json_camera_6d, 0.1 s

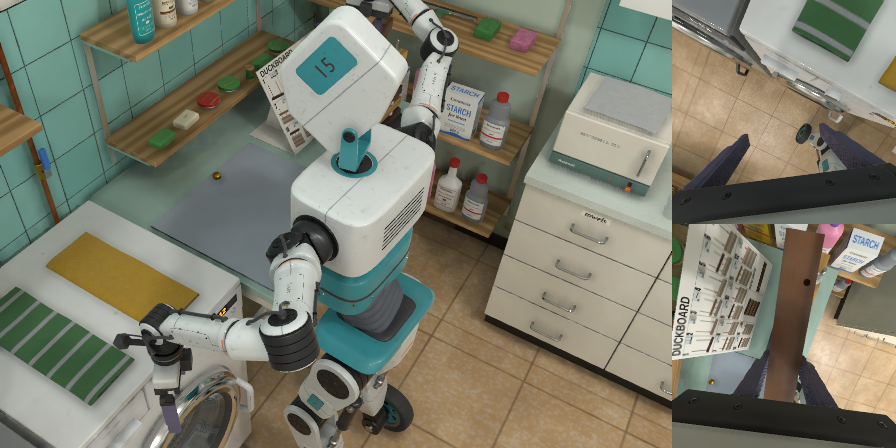R 88 -525 2050, -5 71 70, 93 29 -23, 50. L -338 370 1459, -4 71 70, -9 -70 71, 128. Base. Camera 2254, 5 -71 -71
{"right": {"position": [0.088, -0.525, 2.050], "rotation": [0.369, -0.637, 0.677, 0.928, 0.294, -0.229], "gripper": 0.050}, "left": {"position": [-0.338, 0.370, 1.459], "rotation": [-0.995, 0.031, -0.095, -0.090, -0.703, 0.706], "gripper": 0.128}, "base": [0.000, 0.000, 0.000]}

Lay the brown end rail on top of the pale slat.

{"right": {"position": [0.112, -0.542, 2.070], "rotation": [0.466, -0.611, 0.640, 0.883, 0.360, -0.300], "gripper": 0.040}, "left": {"position": [-0.338, 0.370, 1.459], "rotation": [-0.995, 0.031, -0.095, -0.090, -0.703, 0.706], "gripper": 0.128}, "base": [0.000, 0.000, 0.000]}
